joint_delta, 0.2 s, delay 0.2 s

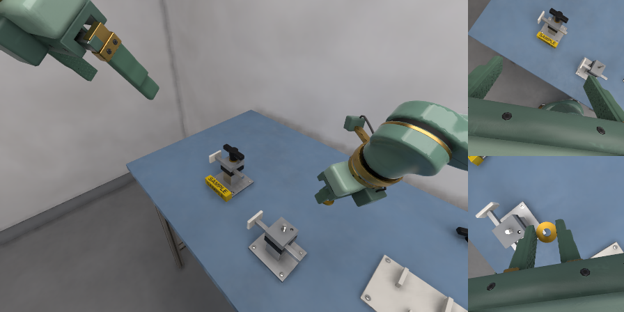R joints 111 47 -101 124 -125 83 31, 468 -144 1039, 35 17 -92, 42 -91 0, 27. L joints 123 56 -66 123 -122 121 9, 418 207 1279, 55 -18 -82, -35 -94 -3, 110. Torso joints 328. Base. Camera 156 12 1376, 77 10 -63, 13 -99 0

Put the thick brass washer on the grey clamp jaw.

R500502500501500500500474 L501499500500500501501500 B514499517
